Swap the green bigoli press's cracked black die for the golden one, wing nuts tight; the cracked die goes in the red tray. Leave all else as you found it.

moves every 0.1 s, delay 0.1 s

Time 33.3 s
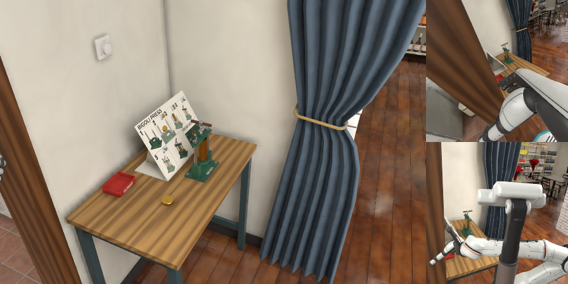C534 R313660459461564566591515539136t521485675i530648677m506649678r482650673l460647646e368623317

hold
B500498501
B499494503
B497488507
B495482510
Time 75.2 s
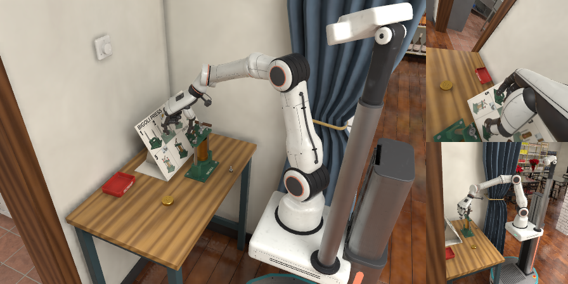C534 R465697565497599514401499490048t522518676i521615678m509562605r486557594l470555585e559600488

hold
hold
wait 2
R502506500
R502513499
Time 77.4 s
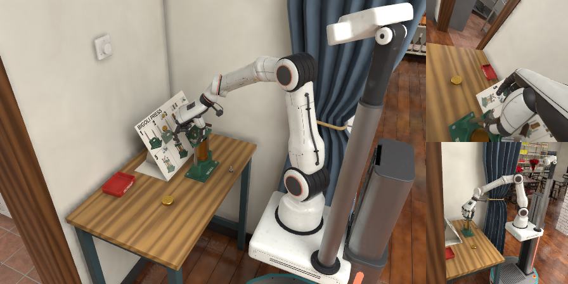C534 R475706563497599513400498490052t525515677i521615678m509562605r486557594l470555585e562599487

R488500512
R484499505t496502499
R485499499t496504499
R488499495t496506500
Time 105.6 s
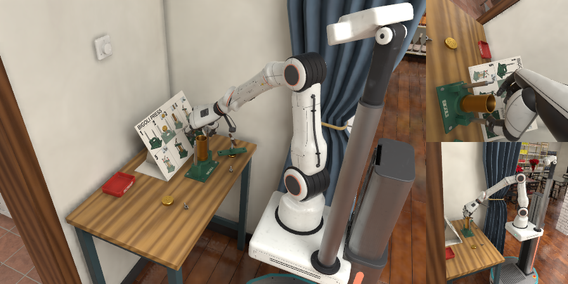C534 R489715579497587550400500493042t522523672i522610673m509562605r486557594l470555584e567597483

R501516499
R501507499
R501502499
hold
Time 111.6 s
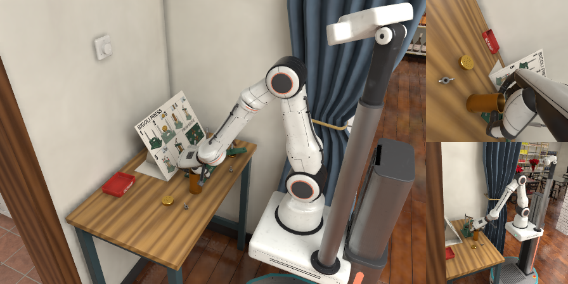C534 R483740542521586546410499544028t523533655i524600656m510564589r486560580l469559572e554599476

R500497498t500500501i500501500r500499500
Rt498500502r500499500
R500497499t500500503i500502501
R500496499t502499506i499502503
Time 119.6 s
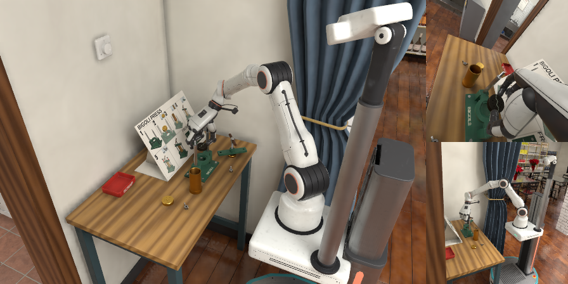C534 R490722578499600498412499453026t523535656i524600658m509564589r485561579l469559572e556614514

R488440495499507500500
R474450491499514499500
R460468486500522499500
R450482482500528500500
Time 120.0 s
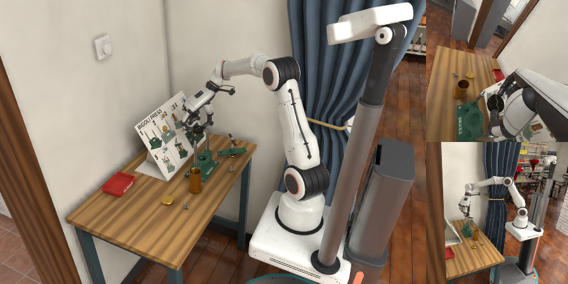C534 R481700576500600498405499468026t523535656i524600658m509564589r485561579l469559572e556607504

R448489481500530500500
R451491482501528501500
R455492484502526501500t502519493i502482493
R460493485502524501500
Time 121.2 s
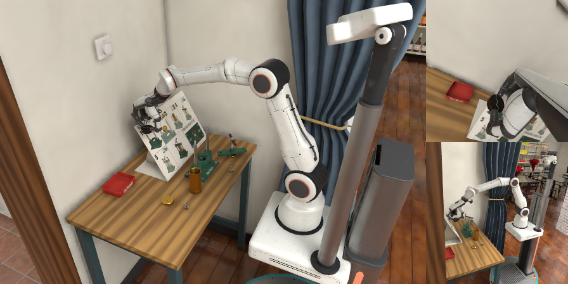C534 R431692559499600498422500562025t523535656i523600657m509564589r485561579l469559572e543605488

R460499487501522500500
R458505486502523500500
R456512485502525500500
R459525485502523499500
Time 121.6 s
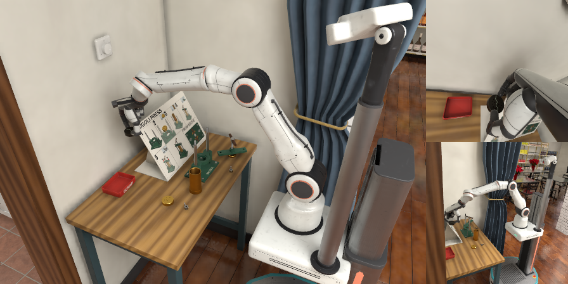C534 R411692553498600499451500587025t523535656i523599657m509564589r485561579l469559572e523617486

R464539487501520499500
R473553490501516500500
R485559495501509500500
R495560498501504501500
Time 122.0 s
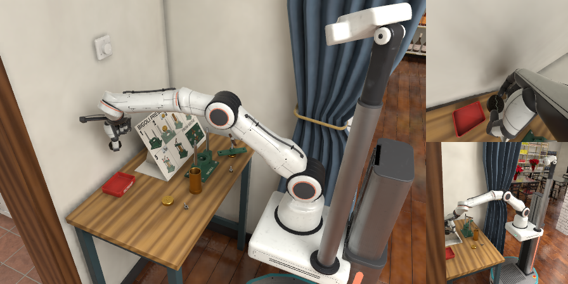C534 R397707549499600500476500597025t523535656i523599657m509564589r485561579l469559572e509633486

R500558499
R502553499
R502546500
R502536500
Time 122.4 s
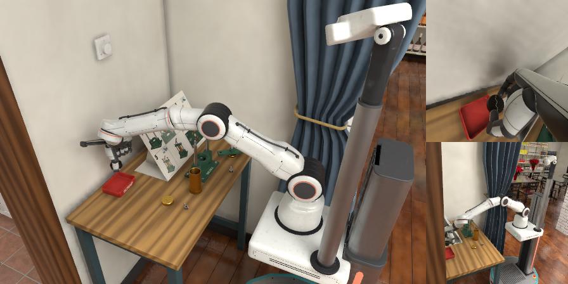C534 R395736548498600501479499598025t523535656i523599657m509564589r485561579l469559572e502644487

R502529500500500500500
R502519500
R502507500t503520492i503483494
hold
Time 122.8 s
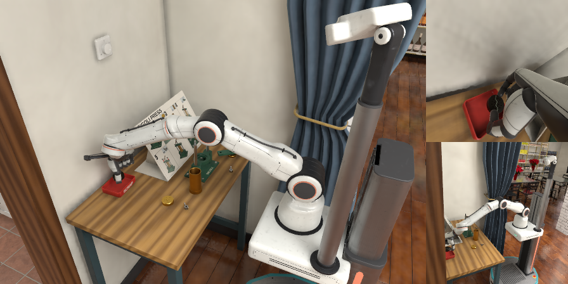C534 R395747548499600501479499598025t523535656i523599657m509564589r485561579l469559572e501648488

R501498500
hold
R500506500
R500518499
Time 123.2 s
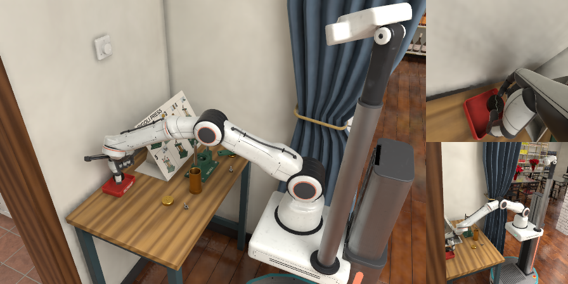C534 R395747548498600501479499598025t524535656i524599657m509564589r485561579l469559572e501648488

R500526499
R500523499
R501514500
R501507500
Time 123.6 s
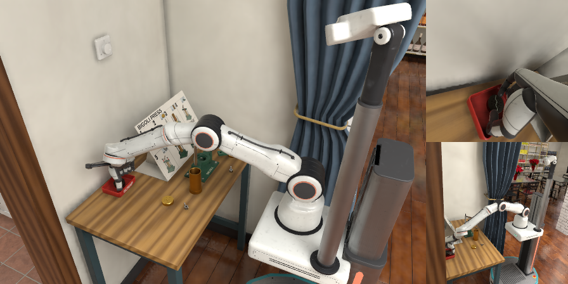C534 R395757548499600501479499598025t524535656i524599657m509564589r485561579l469559572e498653488

hold
R503506500
hold
hold
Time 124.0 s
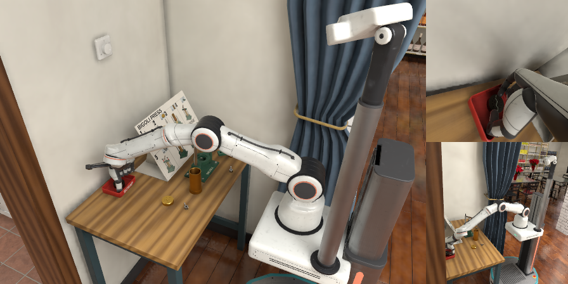C534 R394757548498600500479500598025t524535655i524599657m509564589r485561579l469559572e498654489

R503490499
R502474499
R500460500
R501460500
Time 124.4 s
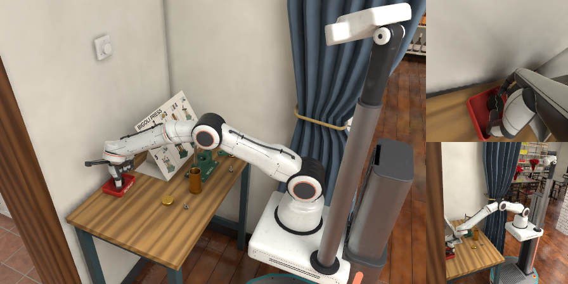C534 R394748548498600501479499598025t524535656i524599657m509564589r485561579l469559572e500649488

R502484500
R502507500
R502512500
R501503501i502484495
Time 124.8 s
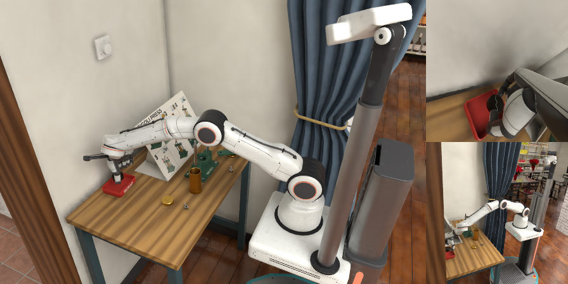C534 R395747548499600501479499598025t524535656i524599657m509564589r485561579l469559572e500648488

hold
hold
R501498500
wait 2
R501498501
hold
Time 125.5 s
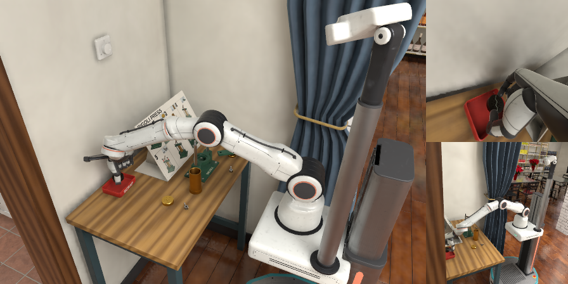C534 R395747548498600501479499598025t524535656i523599658m509564589r485561579l469559572e500648488

hold
hold
R502511499
R503523498501500501500
R503527499
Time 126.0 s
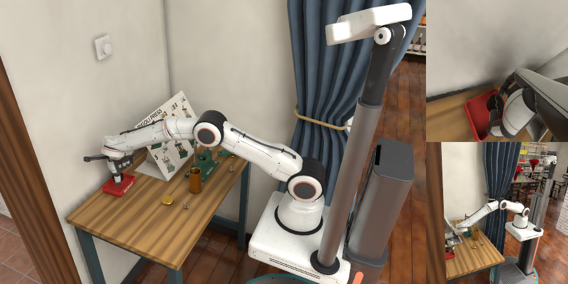C534 R395751548498600501479499598025t524535656i523599658m509564589r485561579l469559572e499651488

R502519500
R501510500
R502505500
R502506500
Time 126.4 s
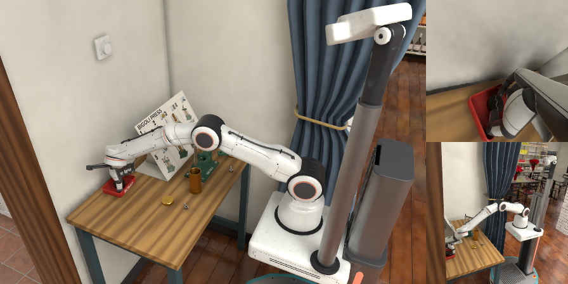C534 R395757548497600501479498598025t524535656i523600658m509564589r485561579l469559572e498653488

hold
hold
hold
R502500500
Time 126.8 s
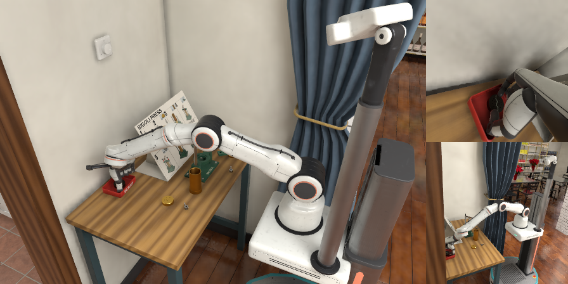C534 R395757548497600501479499598025t523536655i523600658m509564589r485561579l469559572e498653488

R501497500t502514495i502486495
Rt501505498i501495499
R501497500t500500499i500500501
R501497500500500500500t499499499i499501503
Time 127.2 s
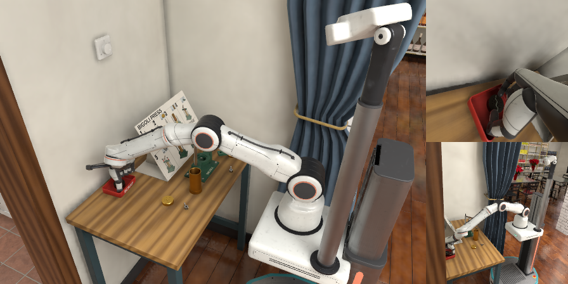C534 R395757548498600501479498598026t524535655i523600658m509564589r485561579l469559572e498653488

Rt499498500i499503505
Rt499497501i499503505
hold
Ri500500502
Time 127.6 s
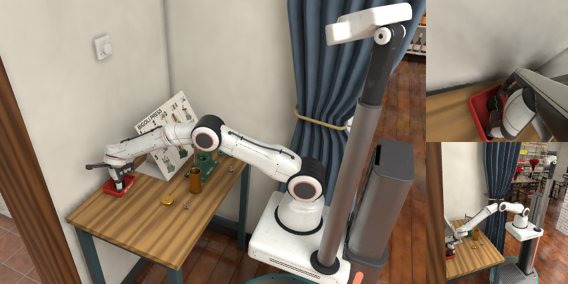C534 R394757548498600501479498598030t523532656i522603665m509564589r485561579l469559572e498653488

hold
R501497500
R501492500
R501480500
R503470499500498500500t500498504i500500498m500499503r500499502l500499502
R511468496500490500500i500500496m500499508r500498506l501498505
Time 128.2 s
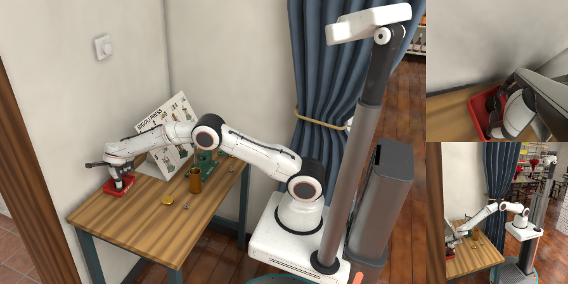C534 R394751548498600501479498598030t523532656i522603665m509564589r485561579l469559572e500648487

R521473493500482500500i500500496m500499508r501495507l501497508
R528482490499477500500m500500509r500498508l501499505
R531492488499474500500i500501499m500500508r500500505l500500502
R533499487499472500500m500500507r500501505l500500502
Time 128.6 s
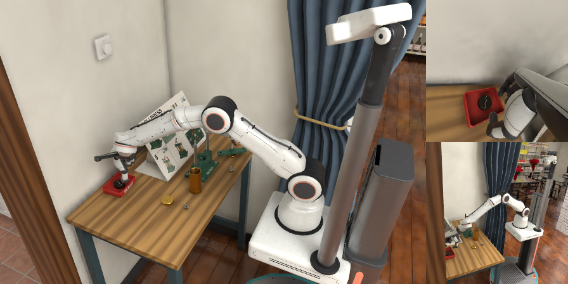C534 R404742544498600501452498588031t523530660i522603661m509562600r486557588l469557579e513628487

R533499487499472500500r500500503
R527499490498478500500r500500503l501500502
R519499493498485500500m500500501r500499502l501500502
R513500495498489500500l501500502
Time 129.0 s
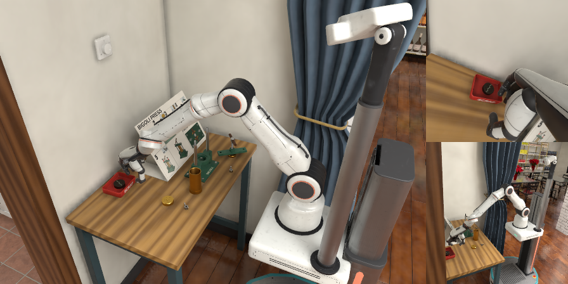C534 R415742539498600501426498567032t523530660i522604661m509562605r486558592l469556581e521620488

R512500496499490500500l500500502
R513500495499490500500l500499502
R512500495499491500500
R511500496499492500500l501499501
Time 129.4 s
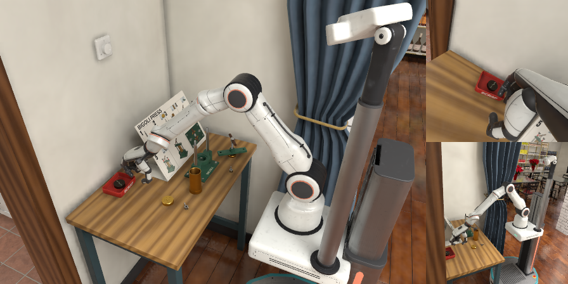C534 R420742537498600500415498552032t523530660i522604661m509562605r486557594l469556584e526616489

R510500496499492500500
R509499496499492500500
R509499496499492500500
R509499496499492500500
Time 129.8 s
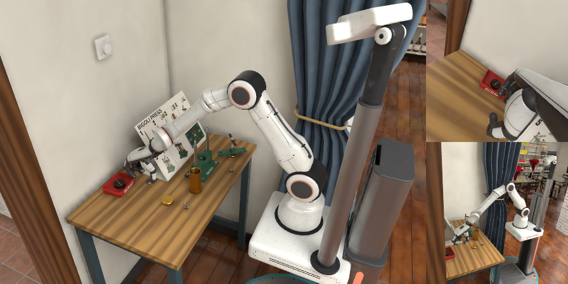C534 R425742535498600499409499542032t523530660i522604661m509562605r486557594l470555585e529614490

R509499496499492500500
R510499496499492500500
R512499496500490500500
R516499494500487500500
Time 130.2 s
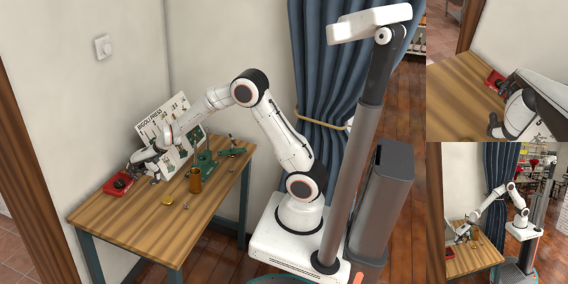C534 R428742533498600499405499532032t523530660i522604661m509562605r486557594l470555585e531613490

R518499493499485500500
R518498493499484501500
R524499490499479501500
R529500488499475500500
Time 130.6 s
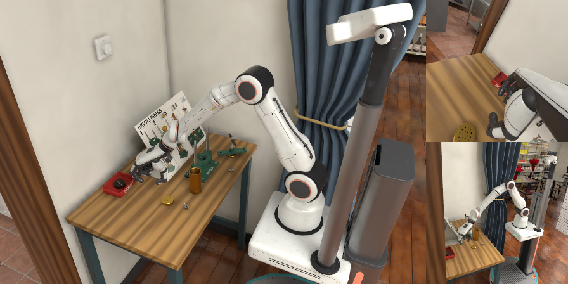C534 R435742530498600499401498511032t523530660i522604661m509562605r486557594l470555585e534611491

R531500488499473499500
R530501488499474499500
R528508488498476499500
R524515490498480499500
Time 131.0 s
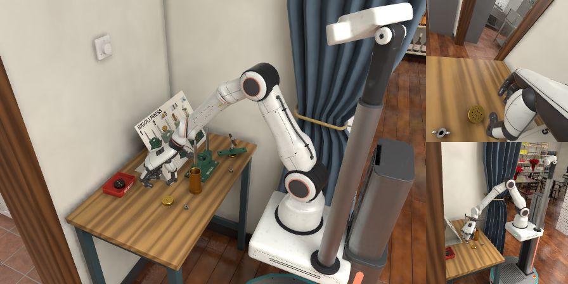C534 R448742524498600499405498468032t523530660i522604661m509562605r486557594l470555585e539610495

R516520494498488499500
R508519497499494499500
R504513499
hold
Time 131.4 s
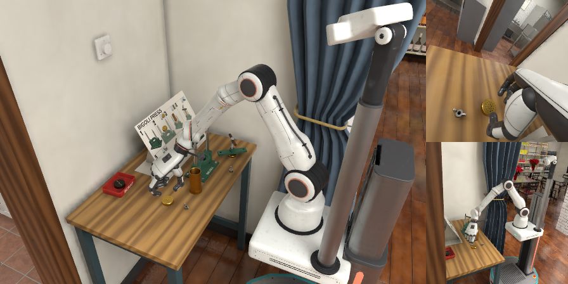C534 R453750522499600498411498454032t523530660i522604661m509562605r486557594l470555585e536613498

hold
hold
R500511499
R499523498500500499500
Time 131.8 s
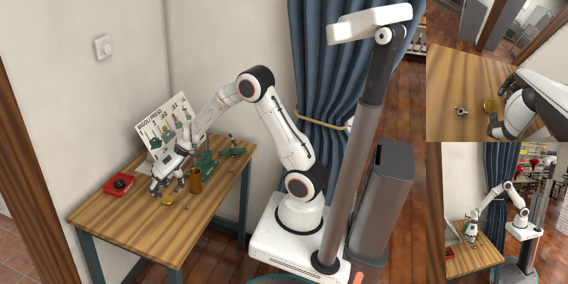C534 R453751522499600498412498453032t523530660i522604661m509562605r486557594l470555585e535615499

R500525498
R500517499
R501508499
hold
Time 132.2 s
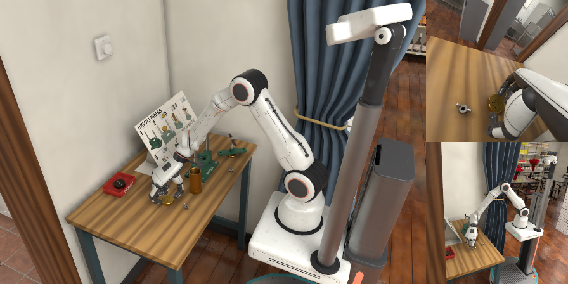C534 R453760522500600497412499453032t523530660i522604661m509562605r486557594l470555585e531619502

hold
Rt500502495
Rt501508495
Rt501511496
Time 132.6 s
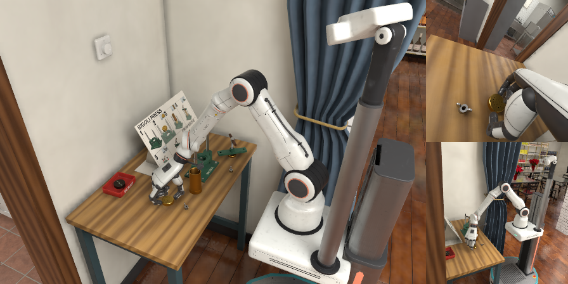C534 R453761522500600497412499453031t523531657i522604661m509562605r486557594l470555585e531619502

Rt501509499
Rt500502501i501491498m500500498r500501498l500500499
Rt500508499i503481495m500499495r500500496l501500496
Rt501515495i504475491r500500496
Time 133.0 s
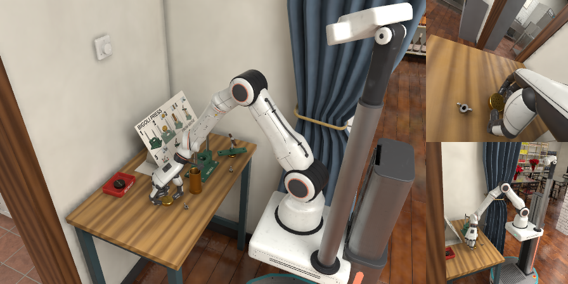C534 R453761521500600497412499453026t523535657i522602661m509562603r486557592l470555583e531619502

R501499500t502517495i504478492m500500495r500500496l501501496
R501498500t502518494m500500495r500500496l501501496
Rr500501496
Ri503480492m500500496r500501496l500501497
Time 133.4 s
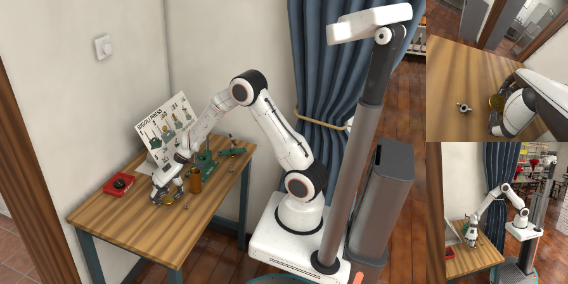C534 R453761522500600498412499453025t523535656i523601660m509562597r486557586l470556578e531619502

R501497500m500500496r500501496l500501497
R501496500
R501494500m500501496r499501497l500501497
R501492500
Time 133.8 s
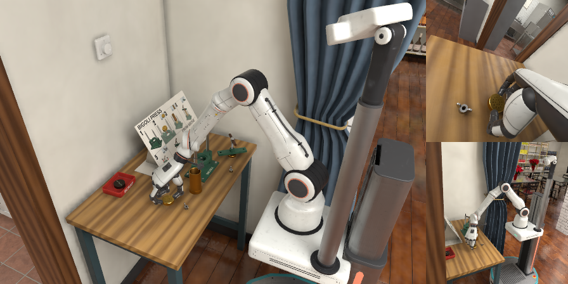C534 R453760522500600497412499453025t523535656i523601660m509562593r486558583l470557575e531618502

R501488500m500501497r499502498l500501498
R500484500
R500486500
Rm500501499r500502498l500501499
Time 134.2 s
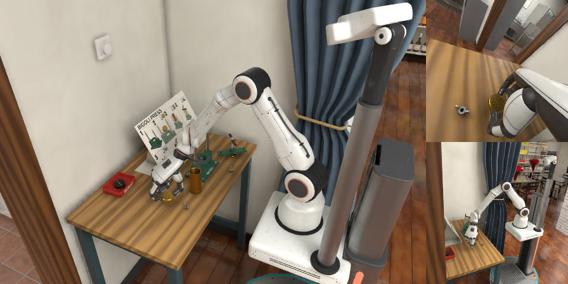C534 R453755522500600498412499453025t523535656i523601660m509563589r486560581l469559573e534616500

hold
hold
R501498499
R501489500
R501474500
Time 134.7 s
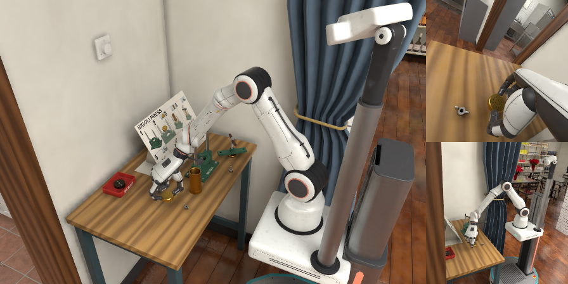C534 R453754521500600497412499453026t523535656i523601660m509564589r486561579l469560572e534615499

R503459504
R506448508
R510443516
R515444524
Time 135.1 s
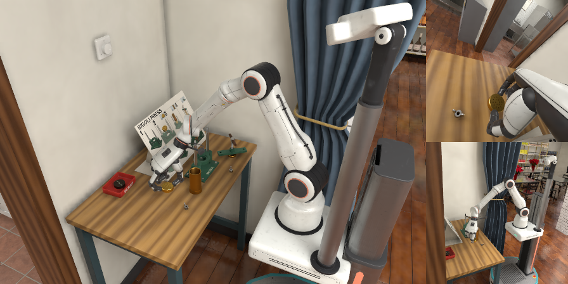C534 R455736524499600498412498453026t523535656i523601660m509564589r486561579l469560572e544607493

R520451531
R525456539
R528464543
R530470546
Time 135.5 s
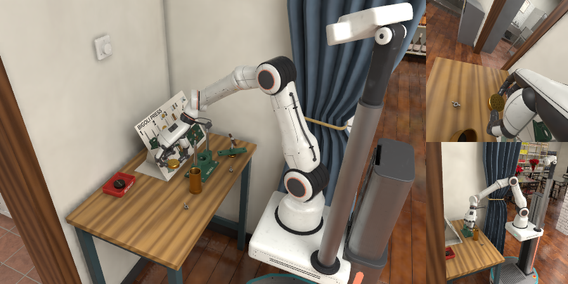C534 R462717536499600498412498453026t523535656i523601660m509564589r486561579l469560572e551604493

R531474548
R532475549
R533475549
R532476548500500499500
